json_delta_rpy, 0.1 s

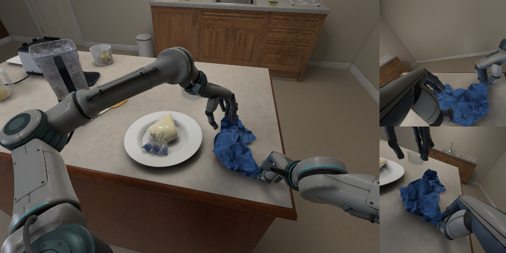R 496 73 930, -9 32 -94, 97 26 -1, 0, tips 17 49 121, 21 61 122, 5 45 122, -12 47 119, -28 52 107. L 530 227 1039, -5 -27 -96, -91 42 -7, 45, tips 15 -18 122, 21 -77 123, 4 -78 123, -13 -78 120, -28 -80 107. Camera 117 49 1419, 59 44 -68, 59 -81 0

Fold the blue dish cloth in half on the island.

{"left": {"position": {"x": -1.9, "y": -5.4, "z": 1.3}, "rotation": {"roll": -0.3, "pitch": 0.8, "yaw": 3.7}}}
